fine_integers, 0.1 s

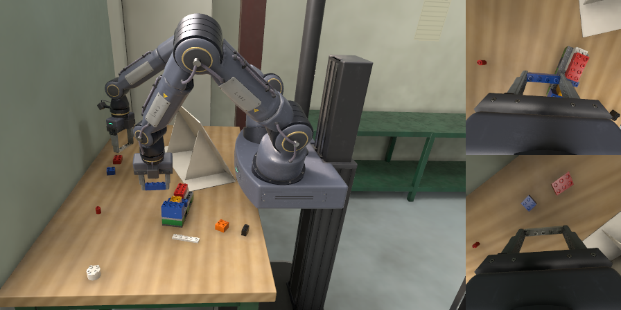R 602 -167 917, 0 0 -100, -39 -92 0, 79. L 439 110 903, 4 -29 -96, -99 -10 -1, 63. Base. Camera 272 997 1439, -7 -90 -43, -100 6 4
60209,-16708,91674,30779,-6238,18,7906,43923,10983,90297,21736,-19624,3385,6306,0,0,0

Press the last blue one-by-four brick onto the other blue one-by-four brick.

60201,-16714,91685,30777,-6238,30,6909,39579,11656,90240,20347,-20916,2993,5311,14,-7,0
